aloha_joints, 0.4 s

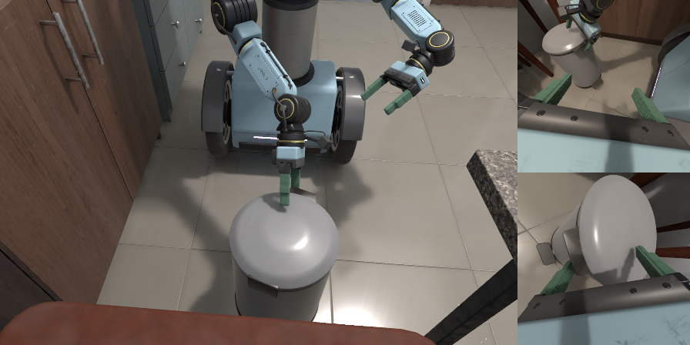R joints 23 -15 -34 45 -36 -39 162, 527 29 371, 70 4 -72, 70 -24 67, 110. L joints -28 6 25 110 75 -77 68, 260 249 461, 47 -71 -52, -88 -33 -35, 110. Torso joints 17. Camera 1063 -14 1085, -65 -4 -76, -8 100 1
[-0.497, 0.098, 0.434, 1.912, 1.314, -1.348, 1.195, 1.00, 0.398, -0.257, -0.596, 0.782, -0.630, -0.677, 2.828, 1.00, 0.017]

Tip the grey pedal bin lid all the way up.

[-0.497, 0.098, 0.434, 1.912, 1.314, -1.348, 1.194, 1.00, 0.394, -0.249, -0.585, 0.848, -0.594, -0.712, 2.769, 1.00, 0.017]
